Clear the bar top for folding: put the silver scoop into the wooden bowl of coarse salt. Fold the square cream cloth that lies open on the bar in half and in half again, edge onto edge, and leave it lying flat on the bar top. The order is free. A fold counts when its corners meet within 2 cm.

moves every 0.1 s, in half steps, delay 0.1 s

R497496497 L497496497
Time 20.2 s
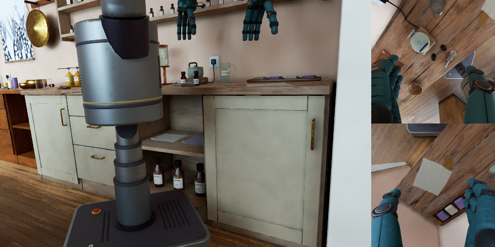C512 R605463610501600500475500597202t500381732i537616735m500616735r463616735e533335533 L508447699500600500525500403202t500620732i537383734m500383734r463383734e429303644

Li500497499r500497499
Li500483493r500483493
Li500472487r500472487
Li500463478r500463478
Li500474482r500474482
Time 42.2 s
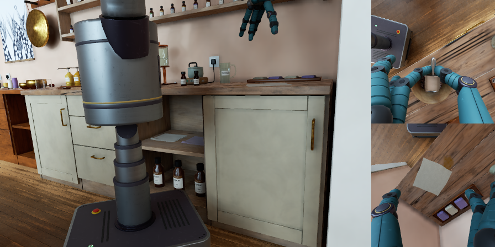C512 R605463610501600500475500597202t500381732i537664707m500616735r463664707e533335533 L391510710475596488451499587004t500517730i537376732m500485734r463376732e419324676

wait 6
Lt500477490m500543475
hold
hold
hold
hold
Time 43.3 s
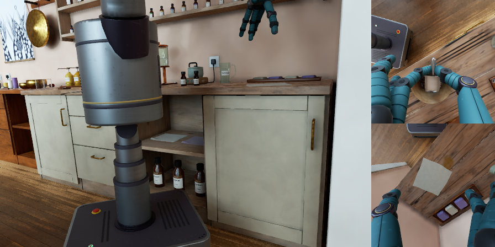C512 R605463610501600500475500597202t500381732i537664707m500616735r463664707e533335533 L391510710475596488451499587004t500518731i537376732m500485734r463376732e419324676

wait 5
L500498498
L502502500
L502504502
L504506501
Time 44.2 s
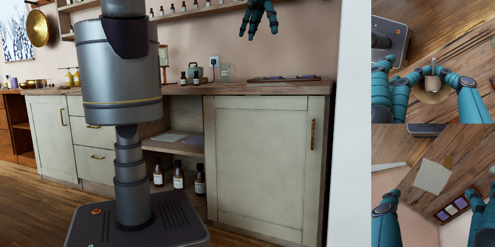C512 R605463610501600500475500597202t500381732i537664707m500616735r463664707e533335533 L391511710475596487451499587004t500518731i537376732m500485734r463376732e419325676

L504506499
L497496497
hold
hold
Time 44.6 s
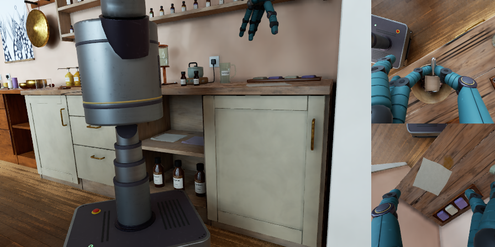C512 R605463610501600500475500597202t500381732i537664707m500616735r463664707e533335533 L392511710475596488451498587004t500518731i537376732m500485734r463376732e419325677

L497496497
hold
hold
hold
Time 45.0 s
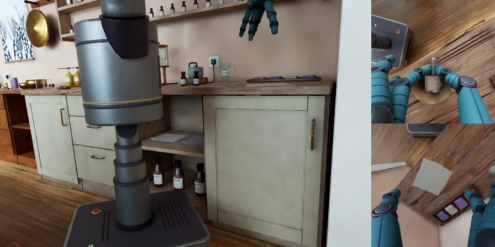C512 R605463610501600500475500597202t500381732i537664707m500616735r463664707e533335533 L391511710475596488451499587004t500518731i537376732m500485734r463376732e419325677

hold
hold
hold
hold
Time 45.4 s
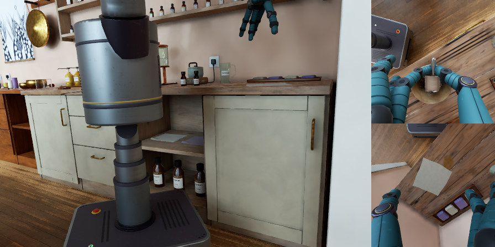C512 R605463610501600500475500597202t500381732i537664707m500616735r463664707e533335533 L391511710475596488451499587004t500518731i537376732m500485734r463376732e419325677

hold
hold
hold
hold
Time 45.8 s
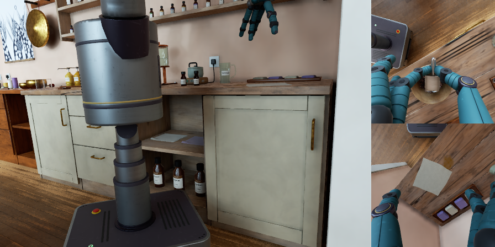C512 R605463610501600500475500597202t500381732i537664707m500616735r463664707e533335533 L391511710475596488451499587004t500518731i537376732m500485734r463376732e419325677

hold
hold
hold
hold
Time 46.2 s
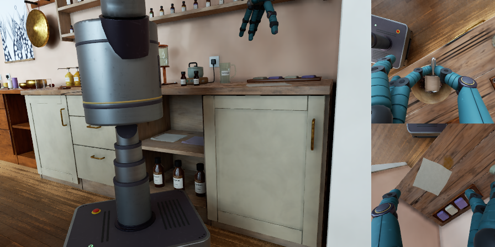C512 R605463610501600500475500597202t500381732i537664707m500616735r463664707e533335533 L391511710475596488451499587004t500518731i537376732m500485734r463376732e419325677

hold
hold
hold
hold
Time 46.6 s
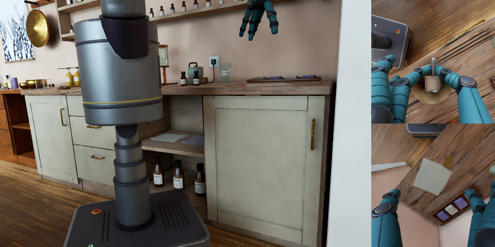C512 R605463610501600500475500597202t500381732i537664707m500616735r463664707e533335533 L391511710475596488451499587004t500518731i537376732m500485734r463376732e419325677

hold
hold
Lt500478490m500544474
hold
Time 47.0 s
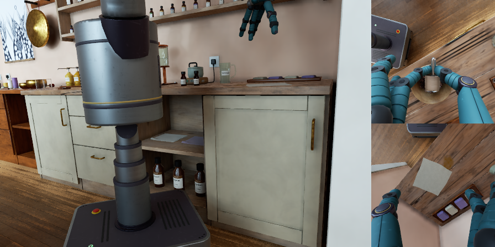C512 R605463610501600500475500597202t500381732i537664707m500616735r463664707e533335533 L391511710475596488451499587004t500518731i537376732m500485734r463376732e419325677

hold
hold
hold
hold
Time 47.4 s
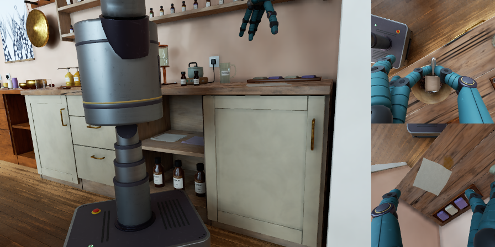C512 R605463610501600500475500597202t500381732i537664707m500616735r463664707e533335533 L391511710475596488451499587004t500518731i537376732m500485734r463376732e419325677

hold
hold
R499500494502506500500t500501500m500499500 Lt500480491m500540477
R500504490502512500500t500507500m500494500 L499492496t500491496m500519491
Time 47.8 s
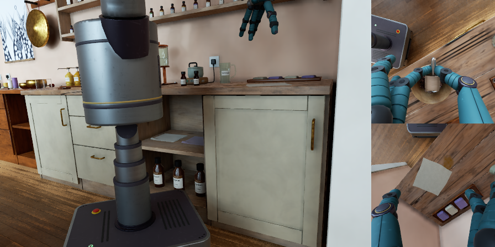C512 R605463610501600500476500597202t500381732i537664707m500616735r463664707e533335533 L391511710475596488451499587004t500518731i537376732m500485734r463376732e419325677

R500508484502516500500t500512500m500488500 L499472496t500501500m500500501
R502508481502518500500t500511500m500489500 L499450496m500499500
R502508481504522499500t500509499m500489499 L505436495t500501500
R500510480504524501500t500507499m500489499 L515432493500498498500t500501500m500500499
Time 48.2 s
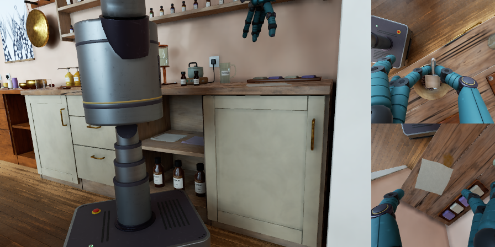C512 R606465608501600501488499599182t500393732i537664707m500603735r463664707e533334532 L392505710475596488451498587009t500519731i537376732m500483735r463376732e418322673

R502514479504524501500t500506500m500489500 L534432486500494498500t500503500m500498499
R502514481504524499500t500506500m500488500 L554432478500490498500t500511500i500482491m500489499r500482491
R502514481502524500500t500507500m500487500 L574436471498488500500t500516501i500478488m500484500r500473485
R502510481502522500500t500508500m500488500 L583444469498488500500t500512501i500478487
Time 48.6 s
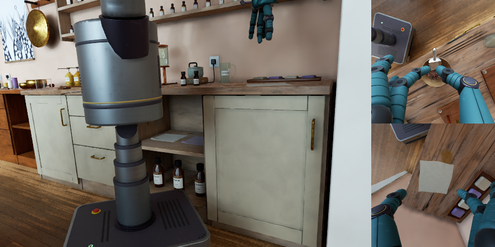C512 R606469604502600504508496600159t500401732i537664707m500588735r463664707e533333529 L401490707477597488447498585021t500526731i537366728m500477734r463366727e417312660

R502512481504522501500t500509500m500488500 L591462466498490498500i500479485m500494501r500481487
R500512482504524501500t500509499m500488500 L596478462498490498500i500483487r500485489
R502512479504524501500t500509500m500488500 L600490461498488498500i500487490r500489491
R502512481502524502500t500509500m500488500 L602498461497488497500r500494495
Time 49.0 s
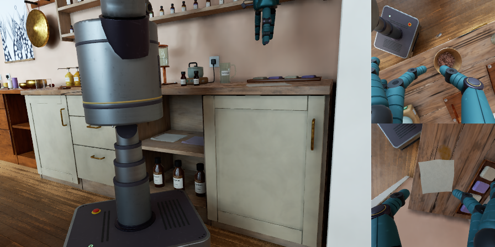C512 R607473600502600507528493596130t500412732i537664707m500571734r463664707e533332528 L424483699478597487439497579040t500535732i537339709m500467735r463339709e419307652

R502512481502524502500t500510500m500488500 L602500459497490497500
R502512481504524501500t500511500m500488500 L602500461499490496500
R502512479504524501500t500511500m500488500 L602500461499488496500
R502512479504522501500t500510500m500488500 L602500459497488497500
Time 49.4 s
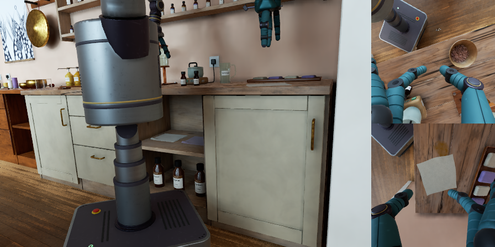C512 R608476597502600509544491589108t500422732i537664707m500558734r463664707e533332527 L443483693479597486434497575040t500535732i537336707m500467735r463336707e422307653

R502512481502522502500t500510500m500488500 L602500459497490497500i500500499
R500514482502524502500t500511500m500488500 L602500461499490496500
R500514484502524502500t500512500m500488500 L602500461499490494500i500499499
R502512483504524501500t500512500m500488500 L600498459499490494500
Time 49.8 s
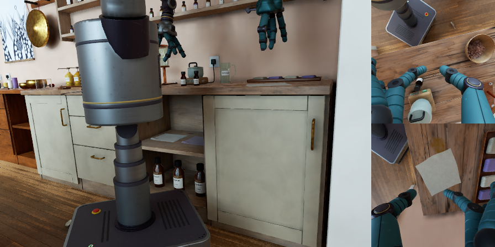C512 R609480594503599511560490579081t500434732i537664707m500543734r463664707e533332526 L465484685481597485428497569040t500535732i537337707m500467735r463336707e429309656

R500514484505524503500t500512500m500495500 L602498459497490497500
R500516482505524503500t500512500m500495500 L602498459499490496500
R500516484503522503500t500512500 L602500461499490496500
R501514485502522502500t500512500 L600500461499490496500
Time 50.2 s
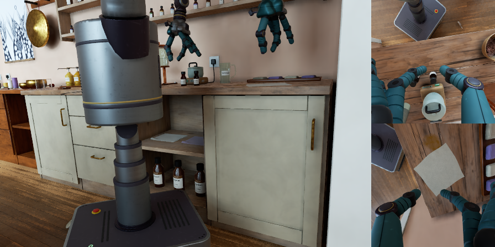C512 R610484590503599513576489565055t500450732i537664707m500534734r463664707e534332525 L490484676483597483422497562040t500535732i537336706m500467735r463336707e441313659

R501514485503524503500t500513500 L600500461499490494500
R499514486505524503500t500503499m500496499 L600498459499490494500
R499514488505524503500t500510497i500494505m500483495r500494505 L600498459499488496500
R499516488505524503500t500504500i500501500m500501500r500501500 L600498461499488496500
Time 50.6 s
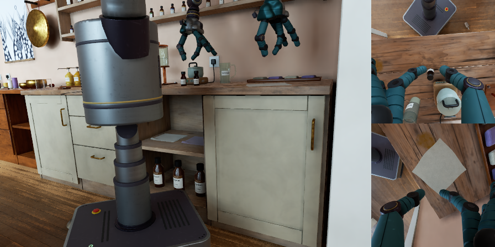C512 R610488588503599516587490549039t500460731i537663708m500527733r463663708e534333524 L512485669485597482417498555040t500535732i537336706m500467735r463336707e453317661

R502516489503524503500t500508498i500498502m500494498r500498502 L600500461499490496500
R500518490503522503500t500501501i500503498m500509502r500503498 L600498461499490496500e556532510
R498516492505522503500m500506502 L600498461499490496500e557532508
R498518492505524503500 L596498462499490496500
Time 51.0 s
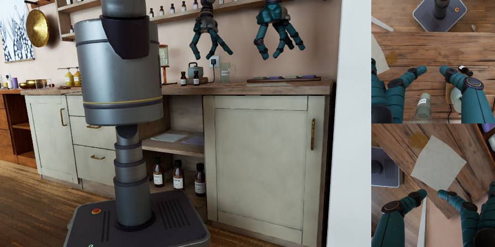C512 R610492587503598517593491534035t500465731i537664707m500528733r463664707e535334525 L531485662486597480413498549040t500535732i537336706m500467735r463336707e462321662

R498516492505524503500 L600498459499490494500
R499518494505524503500 L600500459499490494500
R497520497503522503500 L598500462501490496500
R498520498503522505500 L598498462501490496500
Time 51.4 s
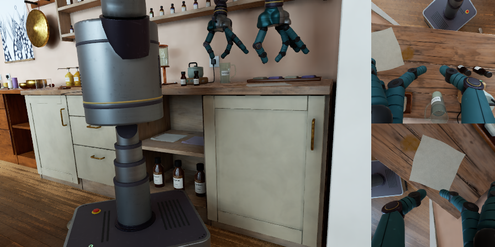C512 R611497586504598520599493513040t500464732i537664707m500532735r463664707e536336526 L556485654489597479409498541040t500535732i537336706m500467735r463336707e479330660

R498520498505524505500 L598498462499488496500
R499518496505524503500 L598498464499488496500
R497518497505522503500 L598500462501490496500
R497518497505522503500 L598500462501490494500
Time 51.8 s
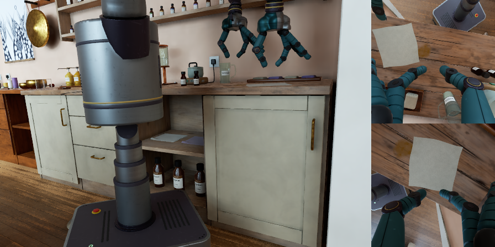C512 R611502586504597522600496497040t500464732i537664707m500532735r463664707e538338526 L575485647490597478406498534040t500535732i537336706m500467735r463336707e490336658

R497516497503520503500 L598498462501490496500
R497512497503514503500 L598498464499490496500
R498508498503510503500 L600502461499488496500
R499504496502508502500 L598510464501488494500
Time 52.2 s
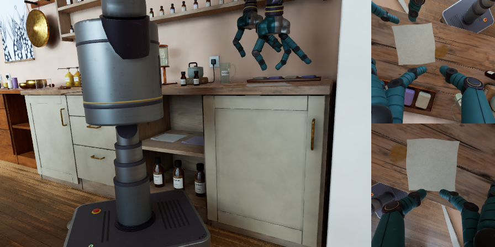C512 R610506586505597523599499484040t500464732i537664707m500532735r463664707e539339527 L597486640491597477404498527040t500535732i537336706m500467735r463336707e504346652

R500500498 L594520463501490494500
L583536467501490496500
R498496498 L556558477
L528574490501498494500
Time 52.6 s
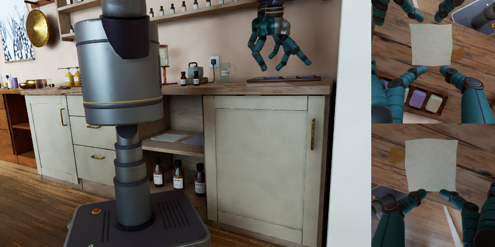C512 R611506586505597524598500481040t500464732i537664707m500532735r463664707e539340527 L618494632493597476402497520040t500535732i537336706m500467735r463336707e521364643

L508566498
L498544500501498494500
L496518501
hold
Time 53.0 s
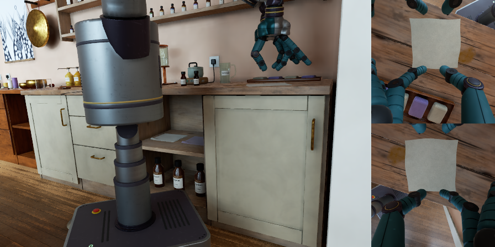C512 R611506586505597524598500481040t500464732i537664707m500532735r463664707e539340527 L619505632495597476402499519040t500535732i537336706m500467735r463336707e523370644

hold
hold
hold
hold
R498494498
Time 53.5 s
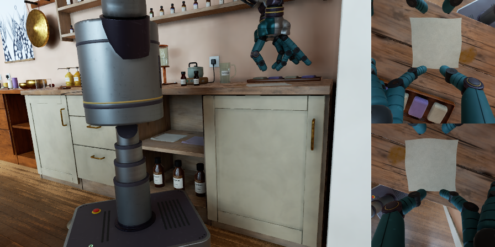C512 R611506586505597524598500481040t500464732i537664707m500532735r463664707e539340527 L619505632496597476402500519040t500535732i537336706m500467735r463336707e523369644

R495494497 L496496501
hold
R498496498
L498496498
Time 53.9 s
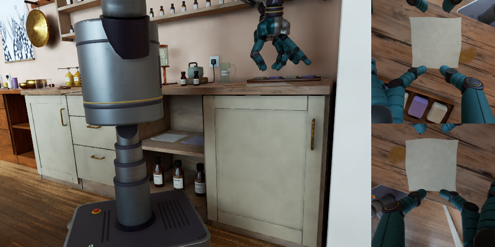C512 R610506586505597524598500481040t500464732i537664707m500532735r463664707e539339527 L619505632496597476402500519040t500535732i537336706m500467735r463336707e523369644

hold
R497510497 L496508499
R495530495498500502500 L494530499
R495548495499500504500 L492550502502500502500
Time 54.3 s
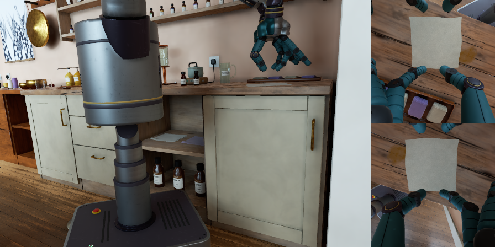C512 R610509585504597523598501481040t500464732i537664707m500532735r463664707e540342528 L619508632496597476402500519040t500535732i537336706m500467735r463336707e523371644

R497554497498500502500 L492558502
R497546497498500502500 L494550499502500500500
R493536497 L494538501
R495526497 L496528499
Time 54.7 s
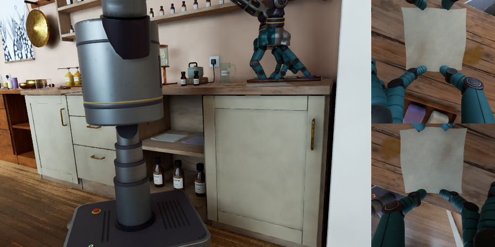C512 R610520585501598522598503481040t500464732i537664707m500532735r463664707e545349530 L618520633494597477402499519040t500535732i537336706m500467735r463336707e526377644

R497524497 L498524498
R498518498 L498518498502500500500
R498508498 L498508498
hold
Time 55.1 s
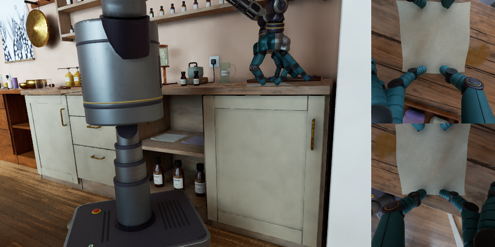C512 R610524585502597522598503481039t500464732i537664707m500532734r463664707e547352530 L618525633494597478402499519040t500535732i537336706m500467735r463336707e527380644

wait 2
Rm500502501
hold
L499496496
hold
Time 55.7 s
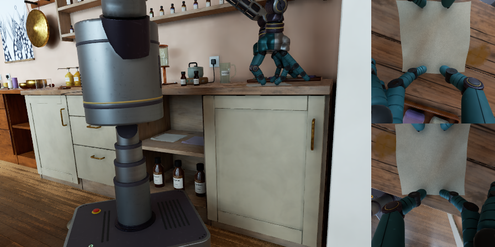C512 R609524585502597522598502481039t500464732i537664707m500532734r463664707e546352530 L618524633495597478402499519040t500535732i537336706m500467735r463336707e527380644

hold
Rm500503501
hold
L498498498
R498502498 L497502497
R498504500 L497506497
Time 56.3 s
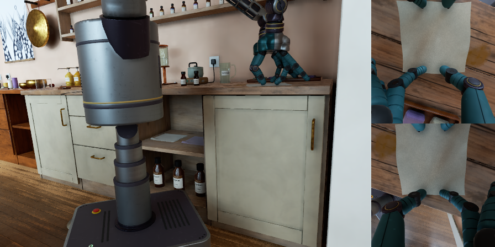C512 R609524585502597522598502481040t500464732i537664707m500532734r463664707e546352530 L618524633495597478402499519040t500535732i537336706m500467735r463336707e527380644

R498506500 L497508495
Rm500504502 L497510495
hold
R496506501m500505502
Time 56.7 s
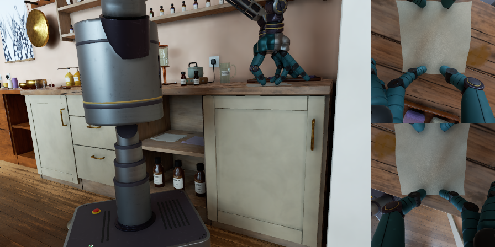C512 R610524585503597522598502481039t500464732i537664707m500531734r463664707e547352530 L618525633495597478402499519039t500535732i537336706m500468735r463336707e527381644

Lm500499500
Rm500506503
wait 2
Rm500507503
L497508497
R496508501 L497508497500500500500
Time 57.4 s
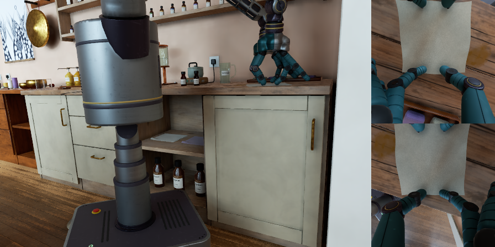C512 R610524585503597522598501481039t500464732i537664707m500531734r463664707e546352531 L618525633494597478402498519040t500535732i537336706m500467734r463336707e527381643

Rm500508503
R496506501500498502500
Lm500499501
Rm500508504 Lt500501501
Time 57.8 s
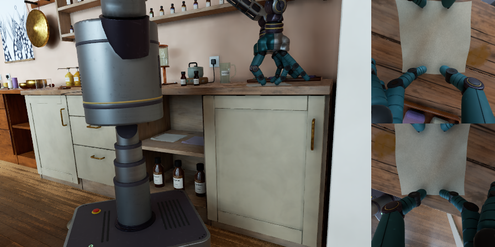C512 R610524585503598522598501481039t500464732i537664707m500532734r463664707e546352531 L618525633494598479402498519040t500535732i537336706m500468734r463336707e528381643

Rm500509504
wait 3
L497510495498500500500
R498508500502500500500m500510503
Lm500498501
R498506500 L495510495500500500500
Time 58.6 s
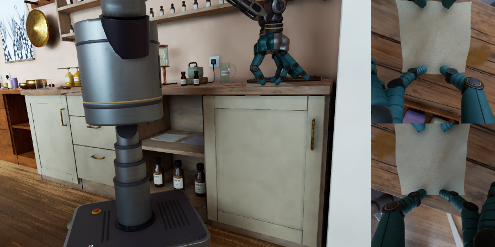C512 R609524585504597522598500481039t500464732i537664707m500532734r463664707e546351531 L618525633494597478402498519040t500535732i537336706m500468734r463336707e528382643

hold
Rm500510503 Lt500501500
hold
hold
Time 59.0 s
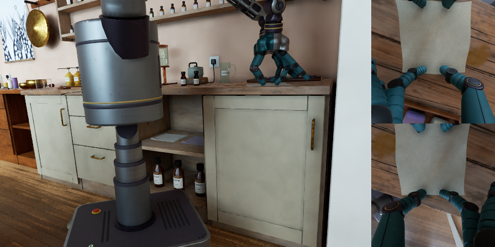C512 R609524585504597522598500481040t500464732i537664707m500532734r463664707e546351531 L618525633494598479402498519040t500536732i537336706m500468734r463336707e528381643

L495508497
R498508500500500500500m500511503 L497508497498500502500m500498502
L497510497
R498506498 Lm500497502
hold
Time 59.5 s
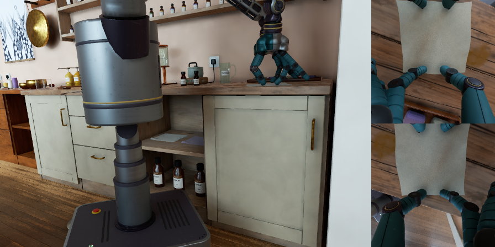C512 R609524585505597522598500481040t500465731i537664707m500533735r463664707e546351531 L618525633494597478402498519039t500536732i537336706m500469734r463336707e528382643

R500508498t500500501 Lm500496502
hold
Lm500495502
Rm500509503 Lt500499500
hold
